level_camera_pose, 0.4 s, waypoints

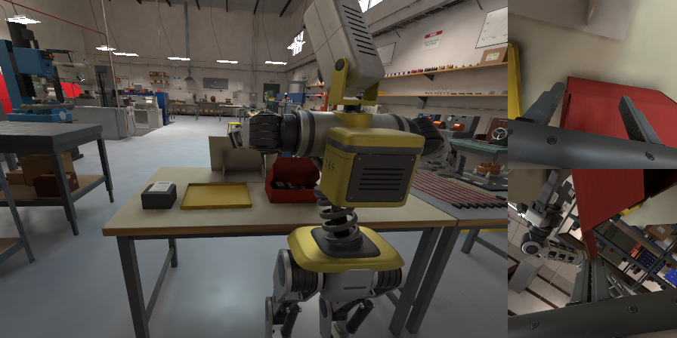R 327 269 960, -99 12 3, 7 75 -66, 2. L 115 352 1106, 14 99 1, 98 -14 10, 77. Base. Camera 485, 1 32 95, 100 -5 0
R582567490401512503507575434002 L529588526514599501598486510077 B500500500

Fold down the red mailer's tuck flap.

R582574486400503507501598480000
